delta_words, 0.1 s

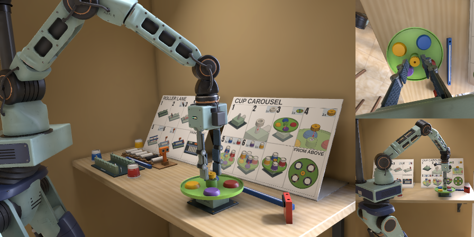R 73 270 845, -1 100 0, 78 0 62, 37. Base. Camera 1171, -1 14 99, 100 7 0

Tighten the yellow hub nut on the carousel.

R away 1 ccw 27 B500500500
